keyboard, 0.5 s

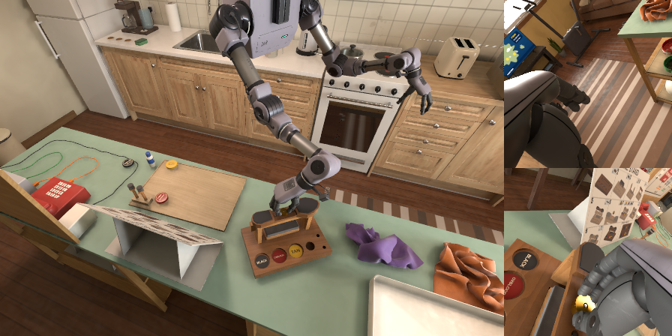R 105 724 485, 0 100 0, -99 0 -12, 18, tips 15 30 124, 22 63 125, 5 64 125, -12 43 56, -28 40 51. L 750 636 1009, 0 100 0, -66 0 75, 96, tips 15 12 123, 26 -105 124, 5 -106 125, -16 -106 122, -40 -102 103. Base. Camera 892, -1 72 69, 100 1 0

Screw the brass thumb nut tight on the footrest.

R> r7 s1 q40 thumb -4 -32 14 index 1 19 7 middle 0 18 8
